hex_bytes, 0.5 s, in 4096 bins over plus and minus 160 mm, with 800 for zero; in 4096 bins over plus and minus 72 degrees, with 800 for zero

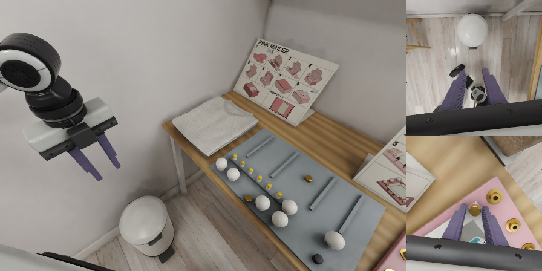R 755 543 -73, -1 100 0, -22 0 -97, 34. L -236 362 233, 0 100 0, 69 0 72, 36. Base. Camera 586, 0 73 69, 100 0 0

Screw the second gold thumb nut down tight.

8007F980880A801163BB1800800800800800800B8E800800800
